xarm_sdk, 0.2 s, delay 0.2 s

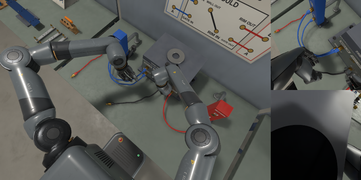R 599 70 69, 14 38 -92, 3 -93 -38, 16, tips 16 31 123, 25 65 125, 6 62 125, -14 43 56. L 493 212 188, 9 -71 -70, -2 -71 71, 31, tips 17 -23 124, 26 -70 125, 6 -71 125, -13 -41 67. Base. Camera 250 6 871, 27 21 -94, 62 -78 0
right.set_servo_cartesian([598.6, 70.0, 68.7, -157.6, -8.1, -1.4])
right.set_gripper_position(141)
right.move_thumb(16.1, 31.1, 123.2)
right.move_index(25.1, 64.5, 125.2)
right.move_middle(5.6, 62.5, 124.8)
right.move_ring(-13.5, 42.6, 56.2)
left.set_servo_cartesian([492.8, 212.3, 188.3, 134.8, -4.4, 3.0])
left.set_gripper_position(274)
left.move_thumb(17.1, -22.9, 123.5)
left.move_index(25.6, -70.1, 124.7)
left.move_middle(5.6, -70.7, 124.8)
left.move_ring(-13.1, -40.5, 67.1)
base.move(0.0, 0.0, 0.0)

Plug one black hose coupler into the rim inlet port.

right.set_servo_cartesian([596.0, 70.6, 68.7, -157.6, -8.1, -1.4])
right.set_gripper_position(171)
right.move_thumb(16.1, 29.2, 123.1)
right.move_index(25.0, 66.0, 125.1)
right.move_middle(5.6, 64.5, 123.8)
right.move_ring(-13.4, 42.4, 56.4)
left.set_servo_cartesian([492.9, 212.5, 188.2, 134.8, -4.4, 3.0])
left.move_thumb(16.9, -22.2, 123.6)
left.move_index(25.7, -70.6, 124.7)
left.move_middle(5.6, -70.6, 125.2)
left.move_ring(-13.2, -40.5, 67.2)
base.move(0.1, 0.0, 0.0)
